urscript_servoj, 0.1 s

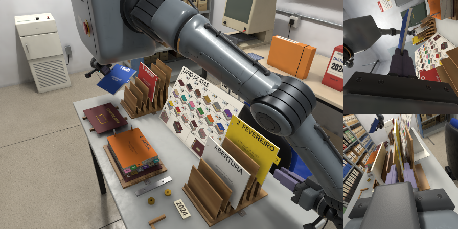R joints 47 63 -112 42 -15 107 26, 310 -499 199, -3 99 -14, 98 0 -21, 17. L joints 9 81 -91 86 -41 92 26, 53 371 232, 1 -99 12, 53 -10 -85, 5. Torso joints 595. Base. Camera -231 -797 773, 40 72 -57, 88 -48 0
servoj([0.8208, 1.1054, -1.9490, 0.7351, -0.2659, 1.8687, 0.4497]) # right
rq_move(209) # right
servoj([0.1574, 1.4177, -1.5830, 1.5062, -0.7161, 1.6081, 0.4456]) # left
rq_move(243) # left
set_torso([0.595])
set_base([0.000, 0.000, 0.0000])

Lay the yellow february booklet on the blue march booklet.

servoj([0.8205, 1.1057, -1.9490, 0.7359, -0.2658, 1.8685, 0.4496]) # right
servoj([-0.1329, 1.3557, -1.2382, 1.5050, -0.8662, 1.5168, 0.4468]) # left
rq_move(254) # left
set_base([0.000, 0.000, -0.0002])
